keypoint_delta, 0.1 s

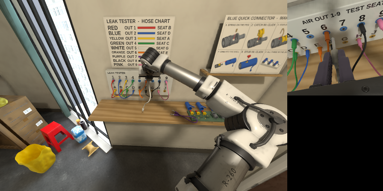R 35 232 567, 4 67 74, 100 0 -5, 13. Base. Camera 1365, 0 54 84, 100 0 0

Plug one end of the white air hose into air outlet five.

R479519515513500499488500501 B500500500
